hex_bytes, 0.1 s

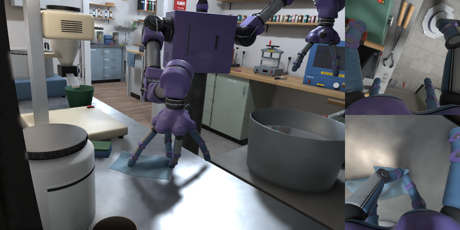R 23 395 742, 0 100 -1, 28 -1 -96, 0, tips 0 -10 180, 126 0 172, 0 10 180, -126 0 172. L 651 115 1170, 0 100 0, -96 0 -27, 195, tips 0 110 179, 110 0 179, 0 -110 179, -110 0 179. Camera 414, 2 31 95, 100 -7 0

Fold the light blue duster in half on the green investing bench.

7CF7D977F79C81978EFF78008008007E2800808800800800819800804800800800800800800000800800800800800800800800800800800800
